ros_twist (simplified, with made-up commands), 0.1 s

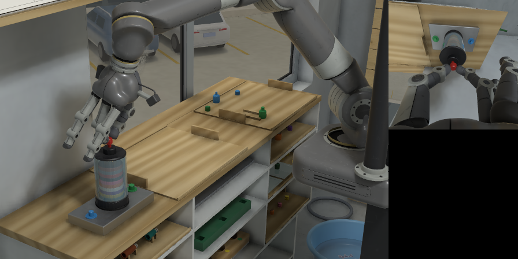R 449 539 214, 28 1 -96, -5 100 0, 10, tips 0 -18 176, 30 109 169, 0 16 177, -30 109 169. Base. Camera -487 1555 812, 52 -76 -39, -82 -57 1

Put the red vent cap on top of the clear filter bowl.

twist: {linear: {x: -0.004, y: -0.011, z: -0.003}, angular: {x: 0.00, y: 0.00, z: 0.00}}
gripper: {position: 0.000}
thumb: {thumb_x: 0.000, thumb_y: 0.000, thumb_z: 0.000}
index: {index_x: 0.000, index_y: 0.000, index_z: 0.000}
middle: {middle_x: 0.000, middle_y: 0.000, middle_z: 0.000}
ring: {ring_x: 0.000, ring_y: 0.000, ring_z: 0.000}
cmd_vel: {linear: {x: 0.000, y: 0.000}, angular: {z: 0.00}}
